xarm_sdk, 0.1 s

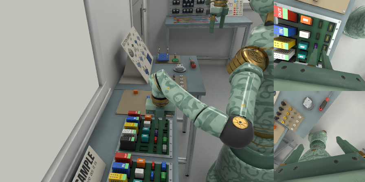R 393 -123 304, 0 0 -100, 0 -100 0, 110. L 287 514 60, 0 1 -100, -80 -60 0, 16. Base. Camera -103 999 621, 62 -58 -53, -71 -70 -6
right.set_servo_cartesian([392.8, -122.5, 304.2, 180.0, 0.1, 0.0])
right.set_gripper_position(850)
left.set_servo_cartesian([286.9, 513.9, 59.6, -179.8, 0.5, -53.4])
left.set_gripper_position(121)
base.move(0.0, 0.0, 0.0)

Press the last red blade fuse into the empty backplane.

right.set_servo_cartesian([392.8, -122.4, 304.1, 180.0, 0.1, 0.0])
left.set_servo_cartesian([330.5, 476.4, 60.1, -179.7, 0.1, -53.4])
base.move(-0.1, 0.0, 0.0)
